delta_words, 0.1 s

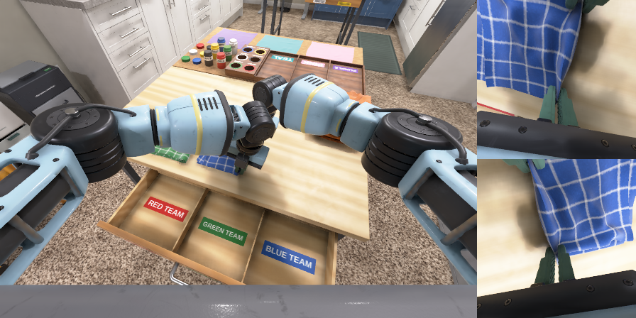R 47 495 453, -17 98 6, -92 -18 34, 7. L 5 496 338, -16 98 6, 92 17 -35, 6. Base. Head 0 53. Camera 1270, 0 80 61, 100 0 0

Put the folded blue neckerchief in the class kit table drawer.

R right 12 up 6 near 4 tipnear 1 cw 1 tipright 2 open 1 L right 10 up 5 near 4 tipright 1 close 1 B500500500
